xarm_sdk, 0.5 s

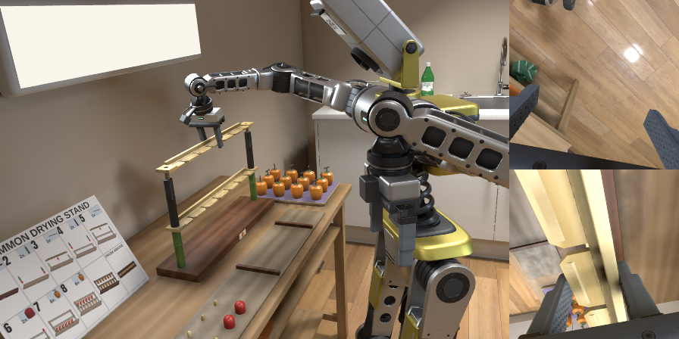R 498 -410 1119, -13 -22 -97, 87 -50 0, 46. L 220 400 1131, 0 0 -100, 0 100 0, 110. Base. Camera 477 1035 1489, -7 -95 -31, -99 10 -9
right.set_servo_cartesian([498.1, -409.9, 1119.1, -179.9, 15.0, 60.0])
right.set_gripper_position(353)
left.set_servo_cartesian([220.1, 400.1, 1131.4, -180.0, 0.0, -180.0])
left.set_gripper_position(850)
base.move(0.0, 0.0, 0.0)

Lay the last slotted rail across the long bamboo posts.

right.set_servo_cartesian([498.2, -410.2, 1094.5, -180.0, 15.0, 59.9])
right.set_gripper_position(274)
left.set_servo_cartesian([219.8, 400.2, 1131.4, -180.0, 0.0, -180.0])
base.move(-0.1, 0.0, 0.0)
